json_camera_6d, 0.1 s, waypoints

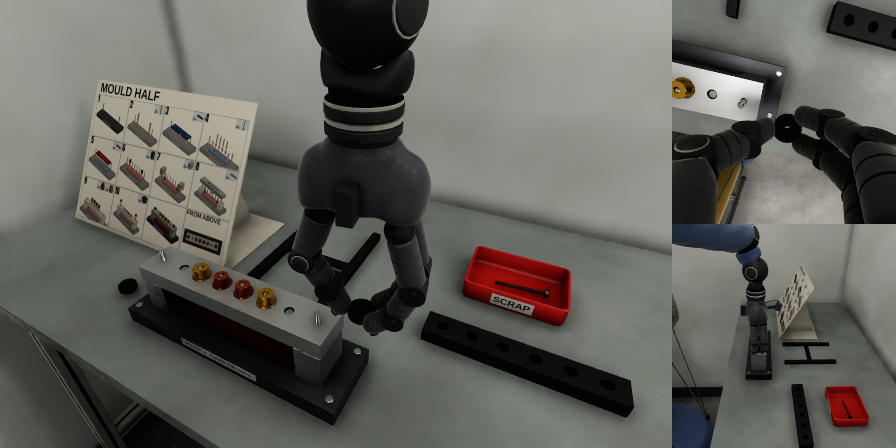R 23 80 387, 1 84 54, 95 16 -27, 16, tips 0 -19 176, 15 19 178, -15 19 177. Base. Camera 435, -1 -84 -54
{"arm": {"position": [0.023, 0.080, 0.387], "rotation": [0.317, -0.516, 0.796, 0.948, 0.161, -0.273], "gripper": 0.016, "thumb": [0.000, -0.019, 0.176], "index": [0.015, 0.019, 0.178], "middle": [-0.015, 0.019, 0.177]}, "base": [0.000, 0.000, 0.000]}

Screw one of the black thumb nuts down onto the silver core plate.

{"arm": {"position": [-0.007, 0.070, 0.402], "rotation": [-0.093, -0.536, 0.839, 0.996, -0.057, 0.074], "gripper": 0.002, "thumb": [0.000, -0.007, 0.171], "index": [0.015, 0.007, 0.174], "middle": [-0.015, 0.010, 0.174]}, "base": [0.000, 0.000, 0.000]}
